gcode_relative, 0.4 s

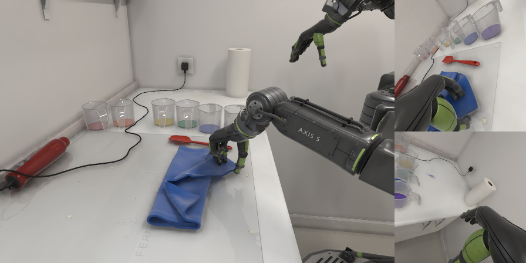R 354 62 1135, 0 0 -100, 100 0 0, 96, tips 15 -12 123, 21 106 124, 4 106 125, -13 107 122, -28 104 102. L 266 506 925, 3 1 -100, -100 3 -3, 40, tips 15 -20 124, 24 -74 125, 6 -74 125, -10 -41 66, -22 -39 60. Camera -162 945 1281, 72 -56 -40, -61 -79 0

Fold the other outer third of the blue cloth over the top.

T1 G91 G1 X-0.4 Y-0.1 Z0.1
T2 G91 G1 X-0.3 Y-0.2 Z-4.5 A0.0 B0.0 C0.0 S39.7
T2 M100 (middle) 1.0 0.0 -0.1
